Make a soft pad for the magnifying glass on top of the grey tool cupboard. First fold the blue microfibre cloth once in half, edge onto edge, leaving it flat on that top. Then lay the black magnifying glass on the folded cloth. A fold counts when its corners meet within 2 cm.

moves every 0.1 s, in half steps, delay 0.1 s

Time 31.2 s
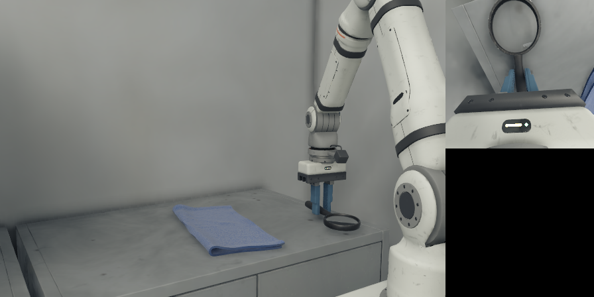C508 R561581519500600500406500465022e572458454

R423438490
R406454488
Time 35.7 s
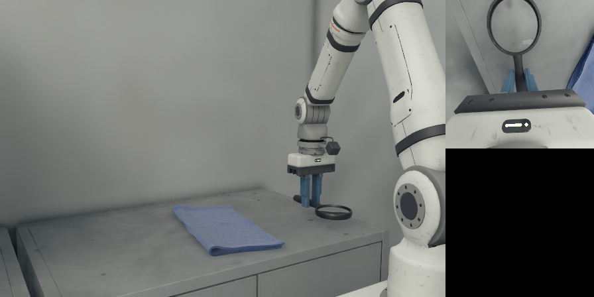C508 R553575518500600500410500457021e569456449

R402466487
R399476487500502500500
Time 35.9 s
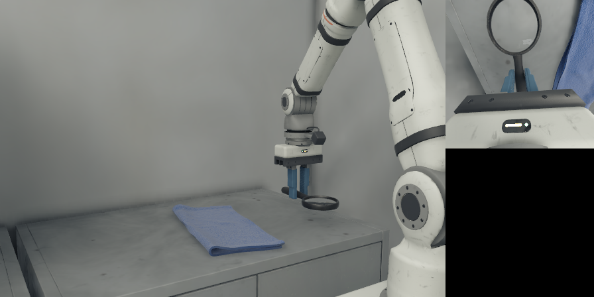C508 R544570517501600500409501458021e566455446

R397490485499502501500
R397500485499502501500
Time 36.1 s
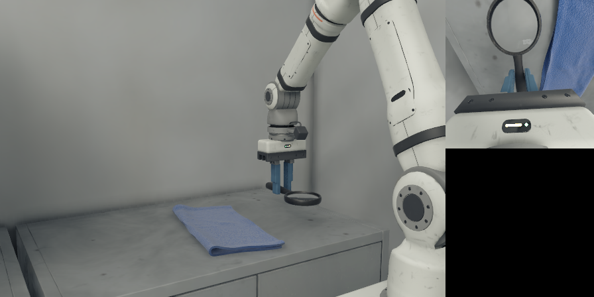C508 R534568516501600501409501458021e563455445

R397512485
R399524484500502500500
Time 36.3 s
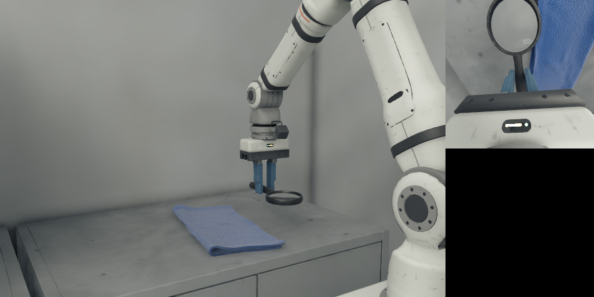C508 R523567514500600500409500459021e558456446

R403536485
R412544488500502500500
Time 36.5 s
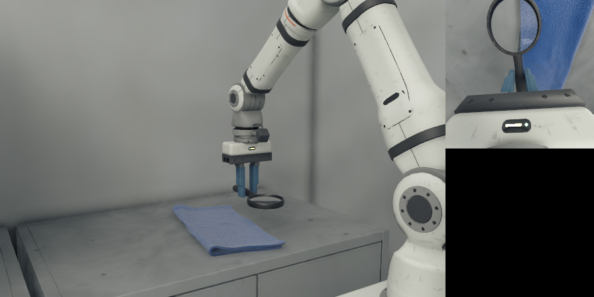C508 R513570513501600500409501460021e553458447

R434552492499502501500
R459556495
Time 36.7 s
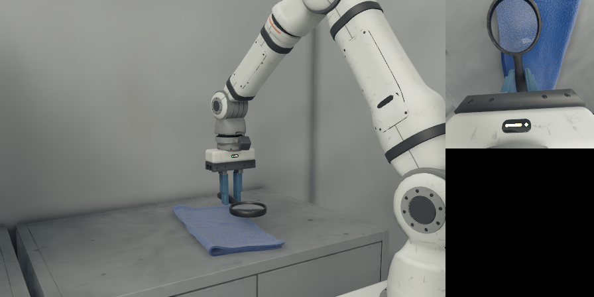C508 R503574511501600500408501460021e547461450

R481544497
R491530498
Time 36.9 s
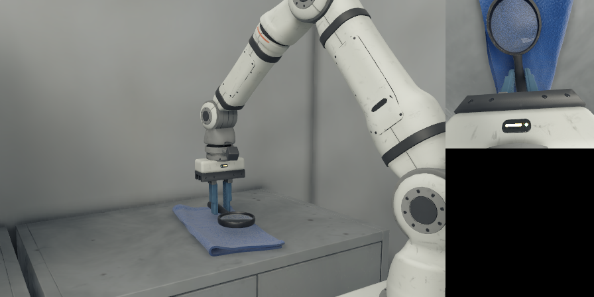C508 R498580511500600500408500461021e543464452

hold
R500504500500502500500
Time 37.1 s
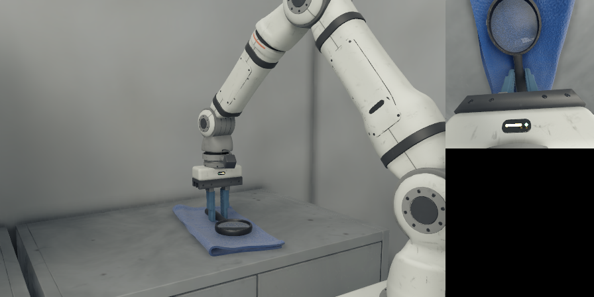C508 R497583511500600500408500461021e541466454

hold
hold
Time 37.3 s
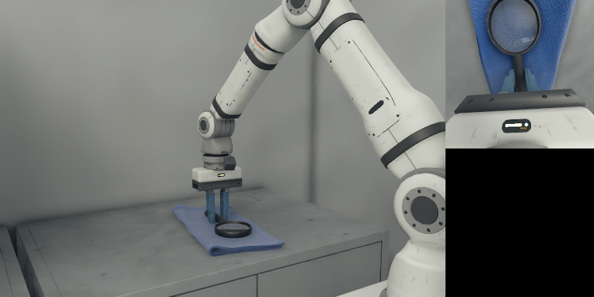C508 R497584511500600500408500461021e541466454

R500500500500500500533
hold
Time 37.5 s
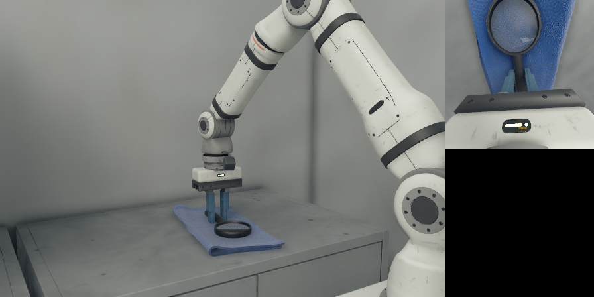C508 R497584511500600500408500462021e541466454

hold
hold
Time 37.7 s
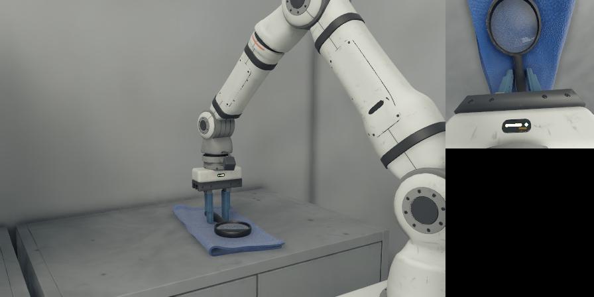C508 R497584511500600500408500461033e541466454

hold
hold
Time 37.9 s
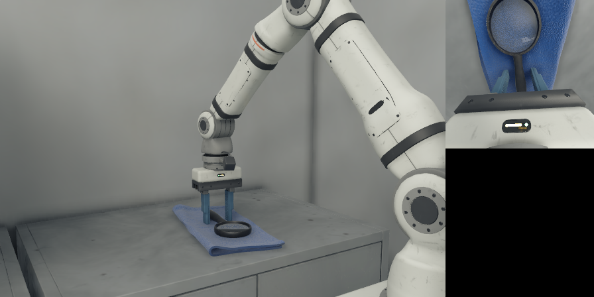C508 R497584511500600500408500461051e541466454

R501496499
R500472500
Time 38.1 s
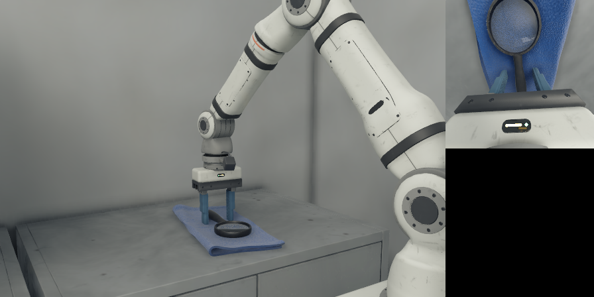C508 R497584511500600500408500461054e541466454

R500442500
R503414497
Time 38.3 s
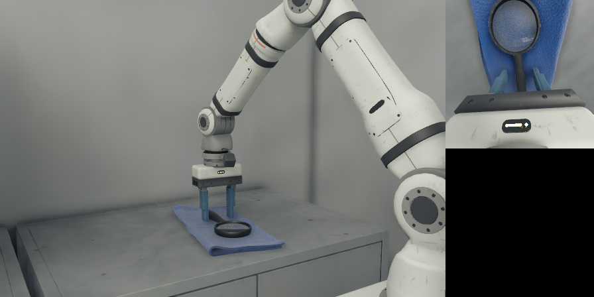C508 R497580511500600500408500461054e542465453

R508400491
R515396484
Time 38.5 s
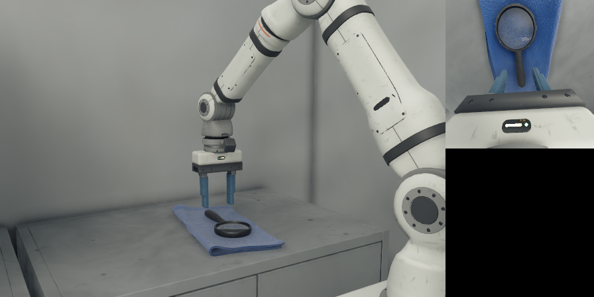C508 R497571510500600500408500461054e545462450

R519400476
R519416476
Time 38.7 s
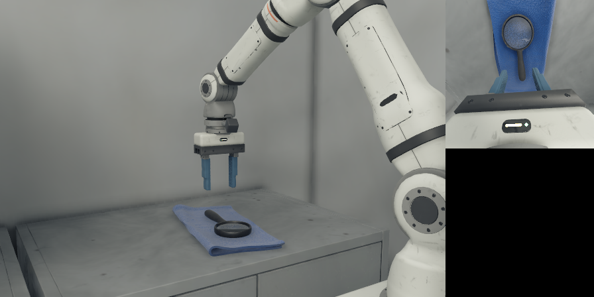C508 R499560508500600500408500461054e548458445

R516436479
R511466488
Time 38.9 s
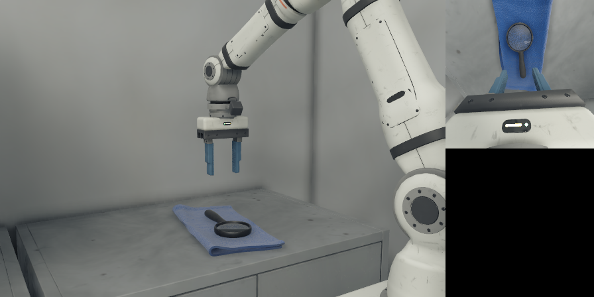C508 R501552506500600500408500461054e552455440

R504488496
hold
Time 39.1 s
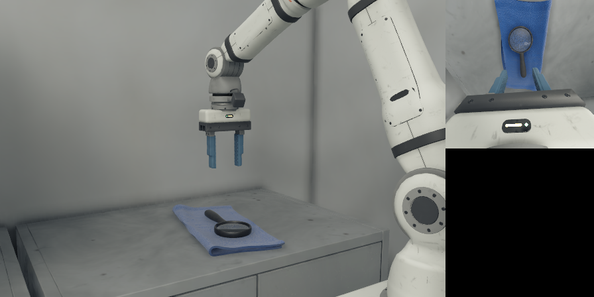C508 R502549505500600500408500461054e554454437

hold
hold
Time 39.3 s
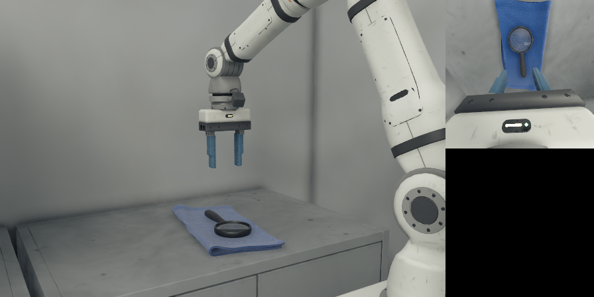C508 R502549505500600500408500461054e554454437

hold
hold
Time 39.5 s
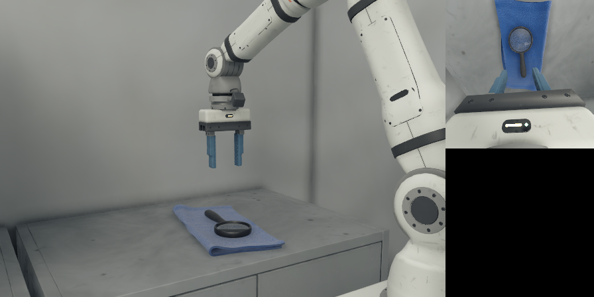C508 R502549505500600500408500461054e554454437

hold
hold
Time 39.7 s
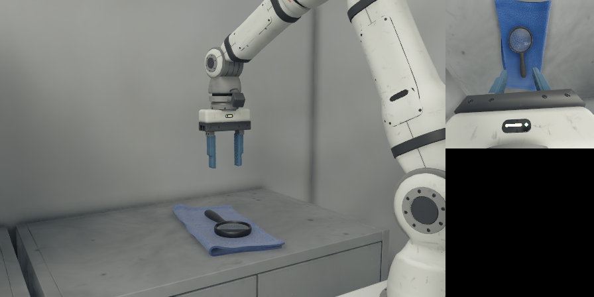C508 R502549505500600500408500461054e554454437

hold
hold
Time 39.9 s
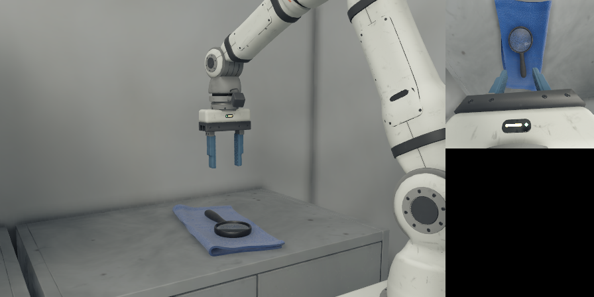C508 R502549505500600500408500461054e554454437

hold
hold
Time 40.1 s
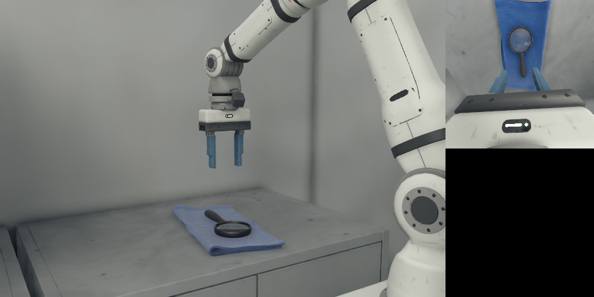C508 R502549505500600500408500461054e554454437

done
